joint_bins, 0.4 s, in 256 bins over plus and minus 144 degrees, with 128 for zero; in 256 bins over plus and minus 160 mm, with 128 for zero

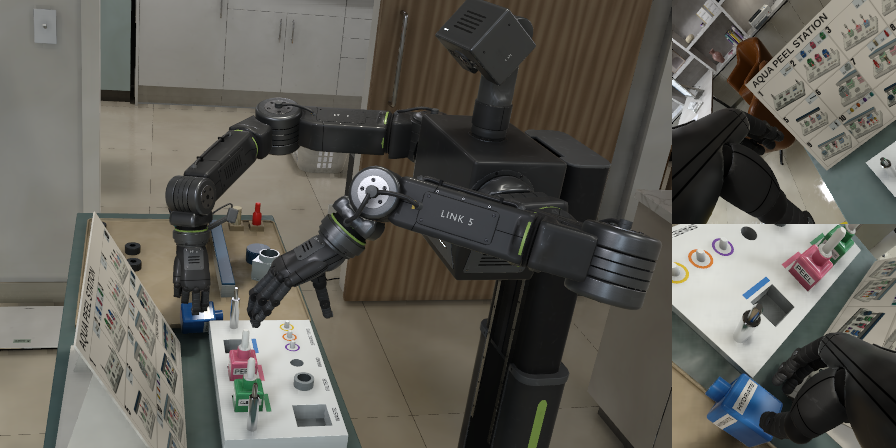R joints 89 23 -103 77 101 -67 -40, 536 -67 82, -1 -40 -92, -4 92 -40, 26, tips 13 20 105, 20 58 106, 6 59 105, -8 34 56, -18 33 50. L joints -4 104 17 123 85 -64 42, 453 345 289, 0 0 -100, -100 0 0, 81, tips 13 10 103, 18 -89 104, 3 -90 105, -11 -90 102, -24 -88 86. Torso joints 783. Base. Camera 675 1289 836, -25 -89 -39, -97 23 11

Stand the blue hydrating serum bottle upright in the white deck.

128 127 128 127 128 128 128 81 128 128 128 128 128 128 128 128 128 128 128 128 128 128 128 128 128 128 128 128 128 128 255 128 128 128 128 128 128 128 128 128 128 128 128 128 128 128 128 128 128 128
